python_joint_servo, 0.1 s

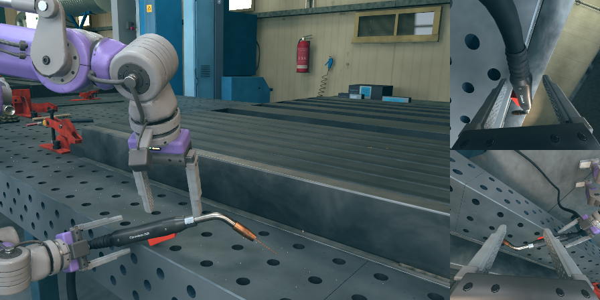R joints 16 36 94 23 87 -93, 611 -259 188, 9 36 -93, -97 26 0, 70. L joints -47 61 166 -90 92 26, 464 -4 19, 71 71 -5, -25 31 92, 66. Torso joints 330. Camera 667 -859 420, 4 97 -23, 100 -4 1
right.servo_j([0.278, 0.621, 1.644, 0.404, 1.517, -1.615])
right.gripper.move(0.070)
left.servo_j([-0.817, 1.072, 2.895, -1.575, 1.603, 0.454])
left.gripper.move(0.066)
torso.move(0.330)

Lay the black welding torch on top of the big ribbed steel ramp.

left.gripper.move(0.026)
